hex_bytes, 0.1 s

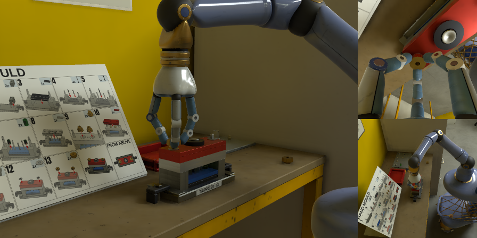R -9 175 813, -1 100 0, 91 1 -41, 24, tips 0 -20 146, 17 10 147, -17 10 146. Base. Camera 295, 0 16 99, 100 -1 0

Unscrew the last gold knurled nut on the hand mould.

800800800800800800EFA8007F380D81A80D81A7E780D81A800800800
